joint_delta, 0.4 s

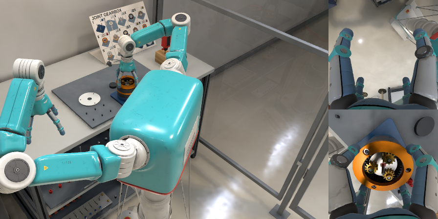R joints 74 101 -74 134 -81 77 -25, 316 -380 972, 0 0 -100, -28 -96 0, 107, tips 0 -60 124, 60 0 124, 0 60 125, -60 0 124. L joints 97 76 -46 115 -54 115 -16, 322 270 1204, 0 0 -100, 0 -100 0, 126, tips 0 73 123, 73 0 123, 0 -73 123, -73 0 123. Torso joints 431. Base. Camera -266 888 1947, 21 -74 -64, -94 -33 6

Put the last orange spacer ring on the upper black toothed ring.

R496501498501496496500485t500506501i490499501m500490501r510499501 B500500500
